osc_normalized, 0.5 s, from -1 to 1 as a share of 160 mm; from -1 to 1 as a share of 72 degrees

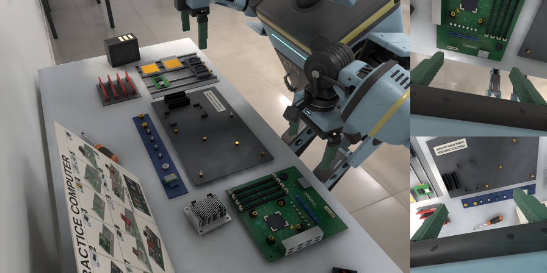R 423 -87 318, 0 0 -100, 0 100 0, 110. L 307 303 193, 0 0 -100, 0 -100 0, 110. Base. Camera 739 734 732, -29 -69 -66, -92 40 -2

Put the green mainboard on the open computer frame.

[0.000, 0.000, 0.000, 0.000, 0.000, 0.000, -1.00, 0.193, 0.184, -0.426, 0.000, 0.002, 0.000, -0.84, 0.000, 0.000, 0.000]
